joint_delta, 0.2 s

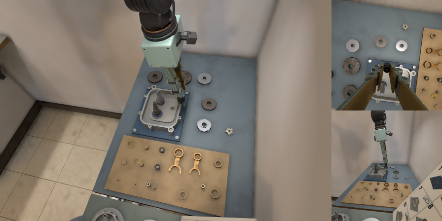R joints 29 37 111 -16 27 75, 658 -395 142, 1 -15 -99, -100 0 -1, 17. Torso joints 155. Camera 213 -510 733, 50 20 -84, 23 -97 -10

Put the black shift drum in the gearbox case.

R491494521506497506491
